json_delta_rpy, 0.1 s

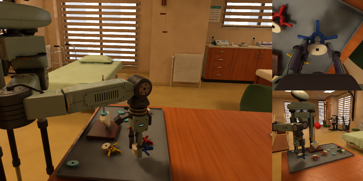R 710 -45 66, 0 0 -100, 54 -84 0, 49. Base. Camera 874 -642 501, -26 91 -32, 96 29 2

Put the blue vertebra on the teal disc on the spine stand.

{"arm": {"position": {"x": -2.2, "y": 1.6, "z": 12.4}, "grip": 0.34}}
